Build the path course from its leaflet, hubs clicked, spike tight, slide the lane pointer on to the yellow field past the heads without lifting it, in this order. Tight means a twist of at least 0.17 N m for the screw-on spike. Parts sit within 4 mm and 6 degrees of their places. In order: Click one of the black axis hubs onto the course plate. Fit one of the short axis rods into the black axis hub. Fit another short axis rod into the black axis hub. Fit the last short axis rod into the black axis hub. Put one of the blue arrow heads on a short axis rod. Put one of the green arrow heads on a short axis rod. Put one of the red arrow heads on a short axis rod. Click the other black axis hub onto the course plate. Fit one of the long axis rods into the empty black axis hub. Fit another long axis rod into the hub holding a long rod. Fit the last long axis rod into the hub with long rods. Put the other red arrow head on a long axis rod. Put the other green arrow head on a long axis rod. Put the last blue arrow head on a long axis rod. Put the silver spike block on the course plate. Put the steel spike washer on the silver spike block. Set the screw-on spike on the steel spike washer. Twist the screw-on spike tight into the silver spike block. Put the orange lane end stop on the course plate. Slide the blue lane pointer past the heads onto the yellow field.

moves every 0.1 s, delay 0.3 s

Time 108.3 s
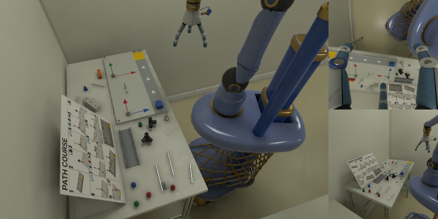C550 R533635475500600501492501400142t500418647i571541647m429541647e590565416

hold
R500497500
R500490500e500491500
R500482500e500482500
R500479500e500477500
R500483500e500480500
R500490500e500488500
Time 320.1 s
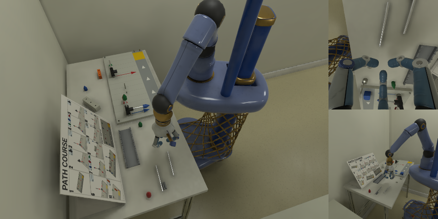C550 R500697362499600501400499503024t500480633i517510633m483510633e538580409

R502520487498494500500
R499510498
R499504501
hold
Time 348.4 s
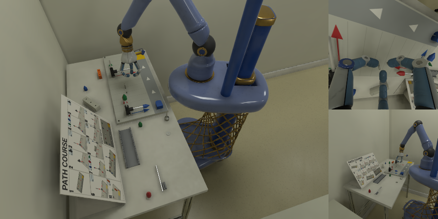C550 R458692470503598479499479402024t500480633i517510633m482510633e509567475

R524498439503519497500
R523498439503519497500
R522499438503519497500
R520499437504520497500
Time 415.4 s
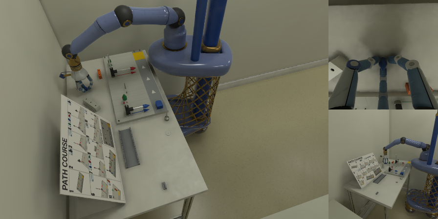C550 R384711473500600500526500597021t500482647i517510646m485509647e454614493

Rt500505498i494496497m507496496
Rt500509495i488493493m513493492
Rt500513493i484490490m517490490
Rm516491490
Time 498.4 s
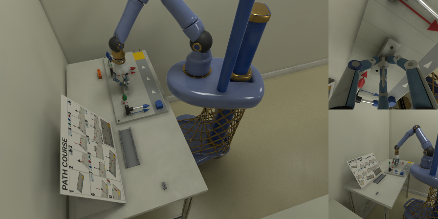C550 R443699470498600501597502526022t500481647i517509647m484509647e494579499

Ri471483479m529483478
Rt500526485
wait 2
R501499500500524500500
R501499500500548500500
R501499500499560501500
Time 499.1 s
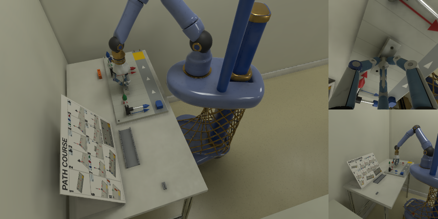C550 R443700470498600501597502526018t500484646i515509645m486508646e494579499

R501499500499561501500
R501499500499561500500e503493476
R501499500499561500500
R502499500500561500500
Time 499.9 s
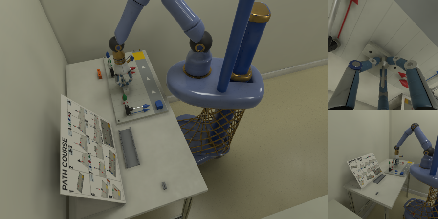C550 R443700470498600501519501402018t500484646i515509645m486508646e495574483

R501499499499561500500
R501499499499561500500
R501499499499561501500
R501499499499561501500i472483480m528482478
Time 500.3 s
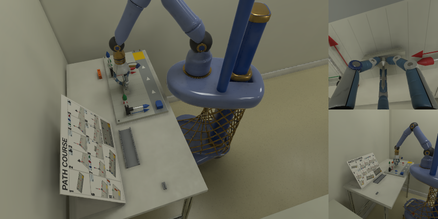C550 R443700470498600501437499422018t500484646i515509645m486508646e496574476

R500499499499561501500
R500499499499561501500
R500499499499561501500
R500499499499561501500
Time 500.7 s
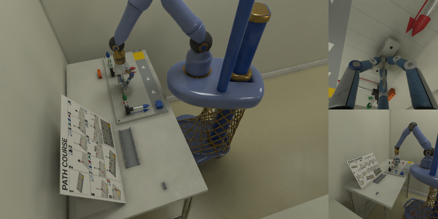C550 R444700470498600501400498499018t500484646i515509646m486509646e496574469

R500499499499560501500
R500499500499560501500
R499499500499560500500
R499499500500560500500
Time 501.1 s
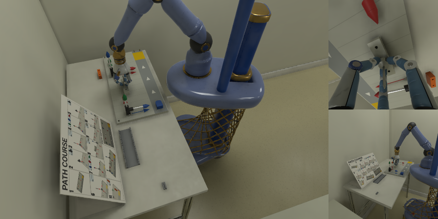C550 R444700470498600500436498577018t500484646i515509646m486509646e497575461

R500499500500560501500
R500499500500560501500
R500499500499558501500e502508477
R500499500499547501500
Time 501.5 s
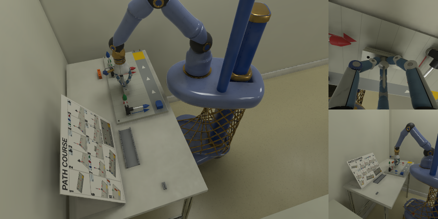C550 R444700470498600501517500598018t500484646i515509646m486509646e497577453

R500498500500534500500
R500498500500527500500
R500499500500526500500i471483479m527480478
R500499500500526500500
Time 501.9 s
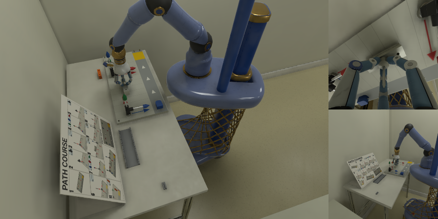C550 R444700470498600500576501565018t500484646i516509646m486509646e497580445

R500498500500526500500
R500498500500526500500
R500499500500526500500
R500499500500527501500
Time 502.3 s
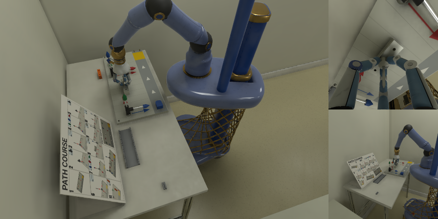C550 R443700470498600501595501532018t500484646i516509646m486509646e497582442

R501498500499527501500
R501498500499526500500
R500499500500524500500
R500498500500515500500i470485479
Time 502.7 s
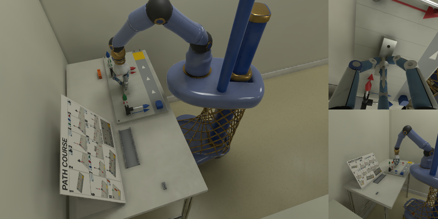C550 R443700470498600501600502493018t500484647i516508646m486509646e498584438

R500498500500506500500
hold
hold
hold
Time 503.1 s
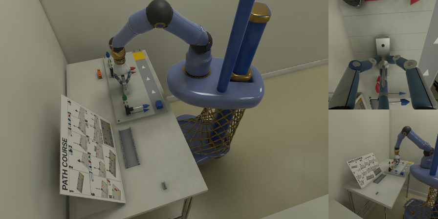C550 R443700470498600501596502471018t500484647i516508646m487509646e498585436

Ri469486479m526479478
R501498500
R501497500
hold
hold
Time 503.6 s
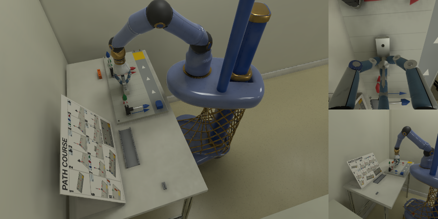C550 R443700470498600501596502471018t500484647i516508646m487509646e498585436

Rt500514493i483492491m514488491
Rt500501500i499500500m501500500
Rt500499500i501500500m499500500
Rt500499500i501501500m499501500
Rt500499499i501501499m499500499
Rt500498499i501501499m498501499
Rt500493499i505504500m494503500
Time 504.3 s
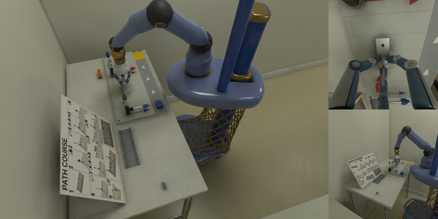C550 R444699470498600501596502471022t500481648i518509647m485510647e498585436

hold
Ri503503501m495502501
hold
R500500500500487500500
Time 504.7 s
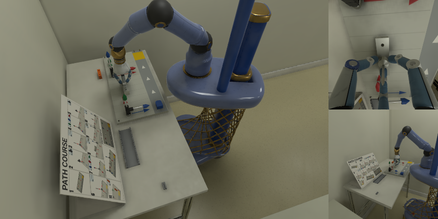C550 R444699470498600501596502471033t500475646i522512646m480512646e498585436

R500500500500464500500
R500499501501447500500
R500499501501441500500
R500499500501440499500
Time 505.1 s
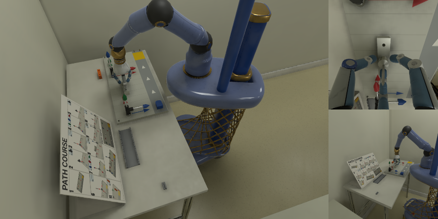C550 R444699470498600501600502493036t500474646i523513647m478513647e498583438

R500500500501440499500
R500500500501440500500
R501500500501440500500
R501499500501440499500
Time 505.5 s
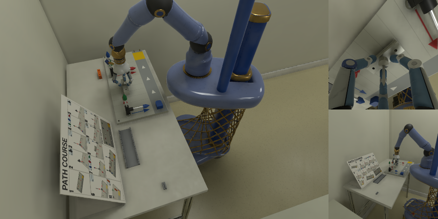C550 R443699470498600501570501572036t500474646i523513647m478513647e498579447

R500499501501440499500
R500499500500440499500
R500500500500440499500
R500500500501441499500
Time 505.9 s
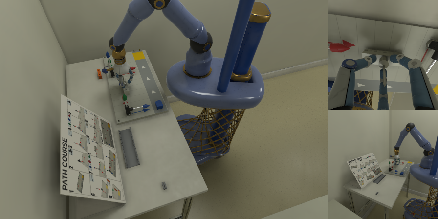C550 R444699470498600501490499599036t500474646i523513647m478513647e497576455

R500500501501441500500
R500500500500440500500
R500500500500440499500e498498515
R500499500501453499500
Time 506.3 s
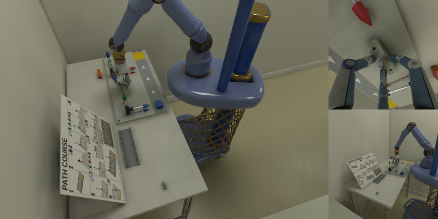C550 R444699470498600501417497556036t500474646i523513647m478513647e497574463

R500500500501476500500
R500500501500494500500
hold
hold
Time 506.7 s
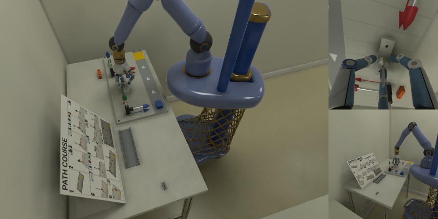C550 R443699470498600501400498495036t500474646i523513647m478513647e497573468

hold
hold
R501501500
hold
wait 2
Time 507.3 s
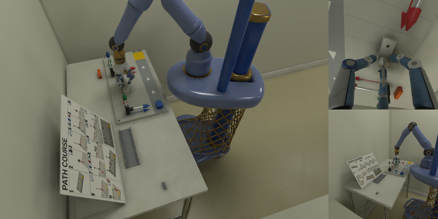C550 R443699470498600501400498495036t500474646i523513647m478513647e496574468

Rt500505500i495497500m505497500
hold
Ri495497500m505497500
Rt500505500i495497499m505497499
Ri495497500m505497500
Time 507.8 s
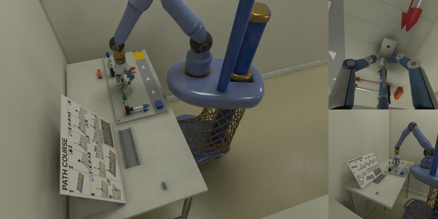C550 R444699470498600501400498495029t500477646i520511647m481511647e496574468

Rt500504501i499500500m501500500
Rt500501500i498499499m502499499
Rt500509496i487493493m514492493
Rt500518490i475486484m525485484
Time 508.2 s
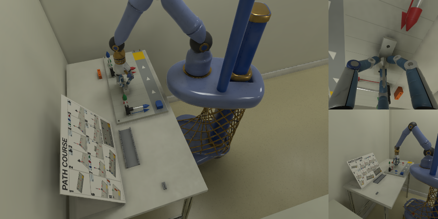C550 R444699470498600501400498495023t500482647i517510647m483510647e496574468

Rt500524486i468482477m532481476
Rt500523486m531483476
Ri469484478
hold
Rm531484477
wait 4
R499498500
hold
hold
R500498500500511500500i469485478m532485477
R500498500500523500500
R500499499500528500500
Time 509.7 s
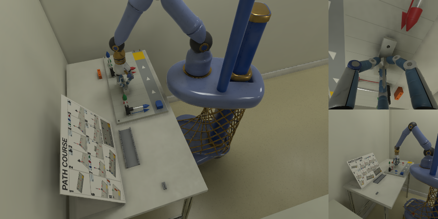C550 R444700470498600501400498495018t500484645i515508646m484508646e496574468

R499499499499529501500t500519489i470489480m528484480
R499498500499529501500t500520488i467491479m528481478
R499498500500528500500t500521488i465492478m528478477
R499499500500528500500m526477478
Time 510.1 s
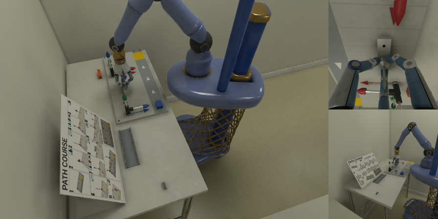C550 R444700470498600501405498531018t500485645i517504646m487512646e496574465

R499499500500529501500i464493478m525476478
R499498500500529501500
R499498500499529500500i464494477m525475477
R499499500499529500500
